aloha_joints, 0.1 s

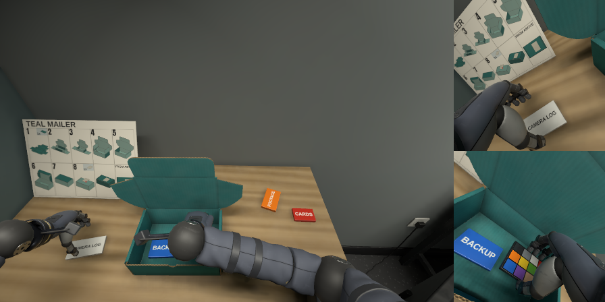R joints 41 1 -75 100 5 -99 74, 436 104 931, 0 0 -100, 100 3 0, 59, tips 15 12 124, 21 85 125, 5 85 125, -12 83 121, -27 82 109. L joints -25 66 8 115 39 -53 40, 432 448 929, 0 -1 -100, -98 -21 0, 75, tips 15 -2 125, 21 -91 125, 4 -92 125, -13 -92 121, -28 -93 108. Torso joints 800. Base. Camera 135 3 1521, 77 2 -64, 3 -100 0
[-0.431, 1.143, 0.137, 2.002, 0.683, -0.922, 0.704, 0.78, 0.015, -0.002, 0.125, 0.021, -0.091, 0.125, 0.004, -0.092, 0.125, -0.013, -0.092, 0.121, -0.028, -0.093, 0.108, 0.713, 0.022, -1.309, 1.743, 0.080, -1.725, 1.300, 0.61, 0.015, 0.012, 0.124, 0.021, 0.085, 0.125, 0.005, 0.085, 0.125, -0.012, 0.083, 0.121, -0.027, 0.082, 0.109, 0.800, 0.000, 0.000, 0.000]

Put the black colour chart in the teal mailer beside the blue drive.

[-0.413, 1.113, 0.093, 1.967, 0.647, -0.890, 0.694, 0.78, 0.015, -0.001, 0.124, 0.021, -0.092, 0.125, 0.004, -0.092, 0.125, -0.013, -0.092, 0.121, -0.028, -0.093, 0.107, 0.691, 0.028, -1.323, 1.711, 0.058, -1.679, 1.310, 0.46, 0.016, 0.031, 0.122, 0.021, 0.073, 0.124, 0.005, 0.079, 0.124, -0.012, 0.081, 0.121, -0.028, 0.082, 0.109, 0.800, 0.000, 0.000, 0.000]
